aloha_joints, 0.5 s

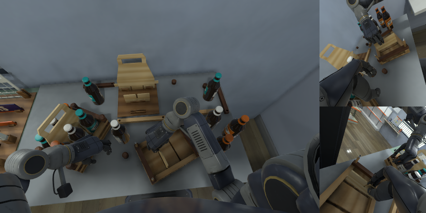R joints -8 1 -12 103 39 -103 -85, 273 -16 95, 0 1 -100, -41 91 1, 0, tips 16 38 124, 24 53 125, 7 52 125, -10 43 55, -22 42 50. L joints -55 -58 47 128 64 -54 -44, 250 203 132, -1 0 -100, -58 81 0, 41, tips 15 -19 124, 24 -75 125, 6 -74 125, -10 -40 66, -21 -39 59. Torso joints 711. Base. Head -6 60. Camera 97 -5 735, 49 -5 -87, -10 -99 0
[-0.965, -1.012, 0.819, 2.235, 1.113, -0.940, -0.772, 0.43, 0.015, -0.019, 0.124, 0.024, -0.075, 0.125, 0.006, -0.074, 0.125, -0.010, -0.040, 0.066, -0.021, -0.039, 0.059, -0.147, 0.010, -0.207, 1.800, 0.681, -1.799, -1.483, 0.00, 0.016, 0.038, 0.124, 0.024, 0.053, 0.125, 0.007, 0.052, 0.125, -0.010, 0.043, 0.055, -0.022, 0.042, 0.050, 0.711, 0.000, 0.000, 0.000, -0.100, 1.050]

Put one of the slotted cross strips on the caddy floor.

[-0.965, -1.012, 0.819, 2.235, 1.113, -0.940, -0.772, 0.43, 0.015, -0.019, 0.124, 0.024, -0.075, 0.125, 0.006, -0.074, 0.125, -0.010, -0.040, 0.066, -0.021, -0.039, 0.059, -0.145, 0.017, -0.205, 1.778, 0.701, -1.809, -1.518, 0.00, 0.016, 0.049, 0.120, 0.022, 0.048, 0.123, 0.006, 0.045, 0.121, -0.010, 0.044, 0.055, -0.021, 0.041, 0.051, 0.711, 0.000, 0.000, 0.000, -0.102, 1.049]
